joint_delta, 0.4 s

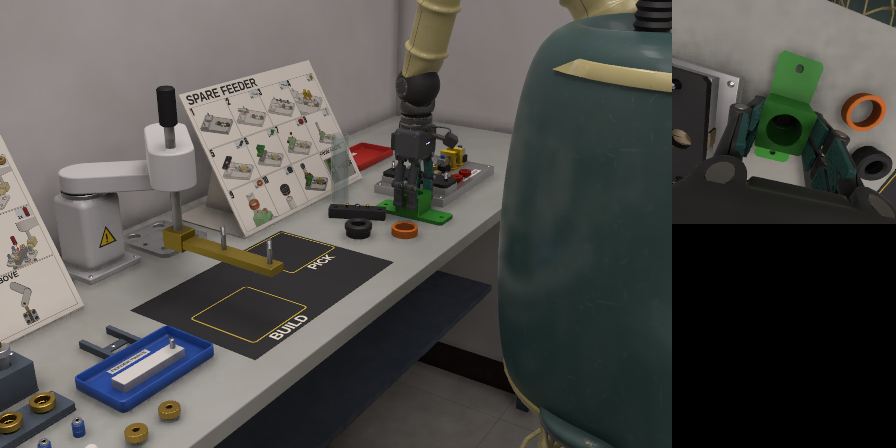R joints 148 9 -16 129 5 -18 -22, 540 -380 891, 0 0 -100, 3 100 0, 56. Torso joints 605. Base. Camera -132 960 1449, 50 -78 -38, -84 -54 0

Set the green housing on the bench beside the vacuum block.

R498501500499500501500516
